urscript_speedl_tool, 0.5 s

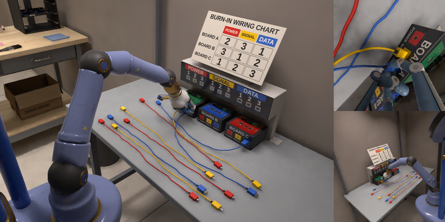R 110 668 1074, 39 84 36, 63 -54 56, 22, tips 0 28 102, 14 1 142, -14 1 143. Base. Camera 1569, 1 53 85, 100 -3 0

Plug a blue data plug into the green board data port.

speedl(in_tool([0.002, 0.024, 0.014, 0.00, 0.00, 0.00]), a=5)
rq_move(243)
set_thumb([0.000, 0.000, 0.000])
set_index([0.000, 0.000, 0.000])
set_middle([0.000, 0.000, 0.000])
set_base([0.000, 0.000, 0.000])
